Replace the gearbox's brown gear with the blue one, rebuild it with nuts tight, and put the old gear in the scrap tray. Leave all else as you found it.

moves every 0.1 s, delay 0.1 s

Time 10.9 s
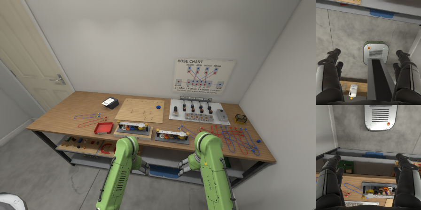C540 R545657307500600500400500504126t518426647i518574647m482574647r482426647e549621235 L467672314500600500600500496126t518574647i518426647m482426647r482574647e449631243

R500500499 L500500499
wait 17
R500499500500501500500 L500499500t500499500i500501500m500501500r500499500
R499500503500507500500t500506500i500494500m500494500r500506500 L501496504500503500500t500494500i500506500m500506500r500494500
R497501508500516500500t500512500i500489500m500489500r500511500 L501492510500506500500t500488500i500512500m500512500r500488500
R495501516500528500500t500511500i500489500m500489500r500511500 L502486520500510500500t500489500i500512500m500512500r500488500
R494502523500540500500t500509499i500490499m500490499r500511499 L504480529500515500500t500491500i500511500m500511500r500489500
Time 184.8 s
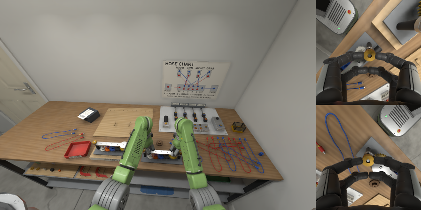C540 R533675345500600500415500447019t518483630i518517631m482508627r482492627e543640274 L481675347500600500446500584019t518520630i518485631m482493627r482507627e459624274

R510500500500558500500i501490495 L500499490500558500500t500495498i500511494
R510500498500558500500t500505498i501490496 L498500490500558500500
R510499496500558500500i501490495 L496500491500558500500
R509499495500557500500i501490496 L494500492500558500500
R507500493500558500500i501490495 L493499494500559500500
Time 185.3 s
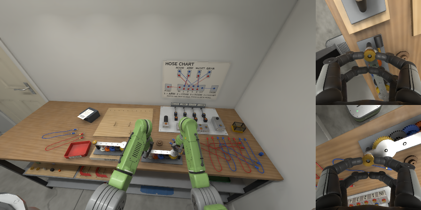C540 R538675345500600500414500551019t518482631i518518631m482508627r482492627e545640273 L481675342500600500551500586019t518520630i518485631m482493627r482507627e458621269

R506500491500558500500i501490495 L491500495500559501500
R504500490500558500500i501490495 L491500497500558500500
R502500490500558500500t501506497i501490495 L491500499500558500500
R499500490500558500500i501490495 L491499502500558500500
R497500491500554500500i501490496 L493499504500554500500
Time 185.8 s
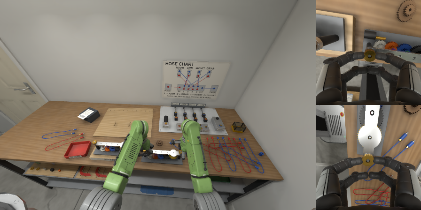C540 R540675340500600500507500600019t518482631i518517630m482508627r482492627e546640269 L476675341500600500600500493019t518520630i518485630m482493627r482507627e456616266

R498500494500534500500 L496500503500534501500
Ri501490496
Ri501490495e500489496 Le500524501
R500500499500500500500i501490495 L500499500501500500500e500523501
Ri501490495
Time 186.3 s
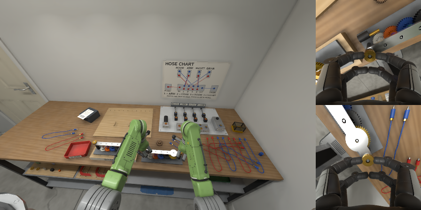C540 R540675338500600500556500583019t519482631i518517630m482508627r482492627e546638266 L474675342500600500583500444019t518520630i518485630m482493627r482507627e455614267

Ri502490495
Ri502490496
Ri502490496 Li500509495
Ri502490496
Rt500503499i501495498 L501500499t500497499i500505498
R500500500t500499500i500499500 L502500499500499500500t500501500i500501500m500501500r500499500
R500500500500498500500i500501500m500501500r500499500 L502499498500498500500i500499500m500499500r500501500e501504502
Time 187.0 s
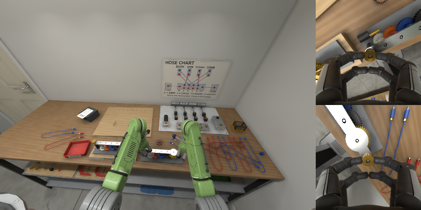C540 R540673338500600500556500583019t519482630i518517631m482508627r482492627e546636266 L474672342500600501583500444019t518520630i518485630m482493627r482507627e455617267

R500500500500497500500t500499500i500502500m500502500r500498500 L502500498499497500500t500502500i500499500m500498500r500502500e501506502
R501500501500484500500t500498500i500502500m500503500r500497500 L504500498500484500500t500502500i500499499m500497500r500503500e501507502
R503499505500462500500t500497499i500503499m500504500r500496500e501490503 L507500496500462500500t500503500i500498499m500496500r500504500e502510500
R504499507500448500500t500494500i500506500m500511502r500489502e501486504 L509500495500447500500t500505500i500494500m500488502r500512502e502510501
R501499508500443500500i500504500m500511503r500489503e500493503 L509499497500443500500t500502500i500493499m500488502r500512502e503507502
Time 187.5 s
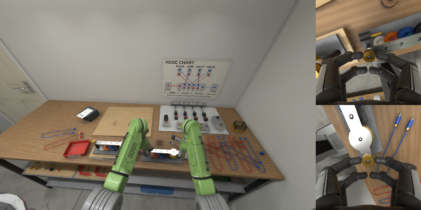C540 R540672339500600500529500596025t519479631i518520631m482511627r482489627e546634266 L475672341500600500596500470025t518523631i518482631m482490628r482510628e456620267

R498499508501442500500t500498500i500502500m500509503r500491503 L509499500500442500500t500499500i500494499m500490502r500510502e503507505
R496499508501442500500t500501500m500505502r500495502 L509500503500442500500i500498500e504509507
R495499507500442500500i500499500r500497501 L507500505500442500500t500498500i500501500m500497501r500503501e504509509
R493499505500442500500t500502500m500502501 L506499506500442499500e504508510
R491499503500442500500 L504499507501441500500
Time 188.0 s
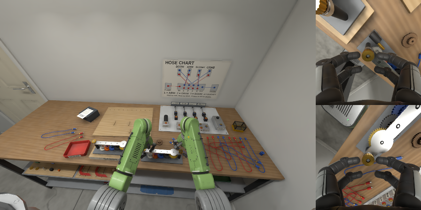C540 R539673344500600500429500570032t519476630i518524630m482522630r482478630e546629270 L480673342500600500570500571032t518524631i518475630m482478630r482522630e458625270

R491499501500442500500 L502499508501442500500
R491499499500442500500 L500499508500443500500
R490499497501442500500 L499499508500442500500
R491499496501443500500 L496500507500442500500
R492500494500443500500 L494499506500442500500
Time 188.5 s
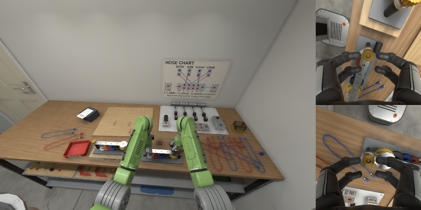C540 R534673345500600500405500467030t519477630i518523630m482523631r482477630e544624270 L481673347500600500468500595030t518523631i518477630m482477630r482523630e459629275

R493499492500442500500e499487494 L492499503501442500500
R495499491500442500500 L491499500501443500500
R498499490500443500500e500495492 L492499497500443500500
R499500489500443500500e501503492 L494500496500443499500e497503499
R501500490500442500500e501505492 L494500497500442500500e497499498
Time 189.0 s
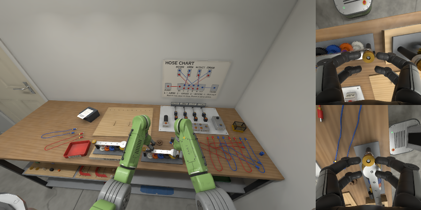C540 R531673341500600500485500401030t519477630i518523630m482523631r482477630e544620266 L477673348500600500401500515030t518523631i518477630m482477630r482523630e459634277

R503499491500442500500e502505493 L494499497500442500500e498498499
R505500491500442500500e502505493 L494500497500442500500e497499498
R507499492500442500500e502502494 L493499497500442500500
R509500494500442499500 L493500495500442500500
R509500496500442499500 L494500493500442500500
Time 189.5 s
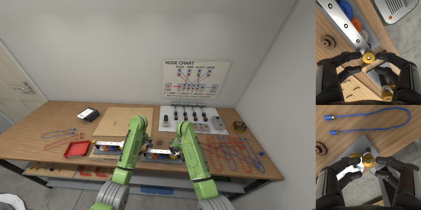C540 R533673337500600500582500443030t519477630i518523630m482523631r482477630e545622261 L474673347500600500443500418030t518523631i518477630m482477630r482523630e457634276

R508499498500443500500 L497499492500443500500
R509500500500442500500 L500499491500442500500
R507499501500455500500e501510505 L502499492500456500500e499491491
R503499500500479500500e500515504 L501500495500479500500e499488493
R500499500500495500500
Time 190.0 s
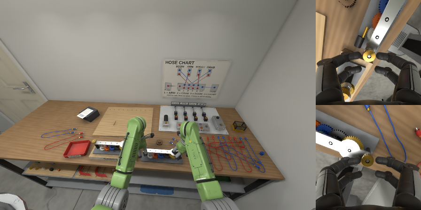C540 R538673336500600500592500540030t519477630i518523630m482523631r482477630e546620260 L473673343500600500540500408030t518523631i518477630m482477630r482523630e456636273

hold
L500499500
Rt500505500i500495500m500495500r500505500 Lt500494500i500505500m500505500r500495500
hold
Ri500495500m500495500 L500498499501501500500
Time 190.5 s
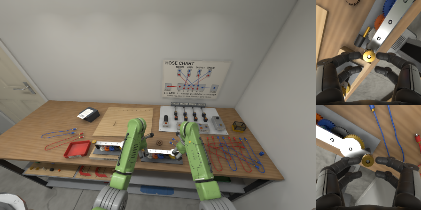C540 R538674336500600500590500544028t519478630i518522630m482522631r482478630e546622261 L473674343500600500544500410029t518522631i518477630m482478630r482522630e456636272

R500500499500501500500t499498500i500495500m500495500r500505500 Lt500502499i500505500m500505500r500495500
R500500499t499499499i500498499m500498499r500501499 L500499499500501500500t500501499i500501500m500501500r500499500
Rt500502498i500495497m500496497r500504498 Lt500498498i500504498m500503498r500497498
R499500498500502500500t500505498i500494497m500495497r500504498 L500500499500502500500t500496498i500505497m500504497r500496497
R499499498500504500500t500502499i500497498m500499499r500501499 L499500499500503500500t500498499i500503498m500501499r500499499
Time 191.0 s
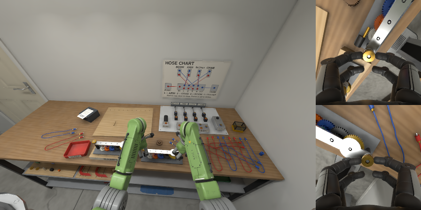C540 R538674336500600500590500543023t518480630i518518630m482516630r482484629e546622261 L473673343500600500543500410023t518521630i518482631m482484630r482516630e456636272

R497499498500516500500t500503500i500496499m500499500r500501500 L499499501500516500500t500497500i500504499m500502500r500498500
R494499497501538500500 L498499505500538500500
R491499497501552500500 L498499507500553500500
R491500499500557500500t500503499i500495498m500499500r500501500 L500500508500557500500t500497499i500505499m500502500r500498500
R491500502500558500500t500503498i500494497m500498499r500502499 L502500508500558500500t500496498i500506498m500502499r500498499
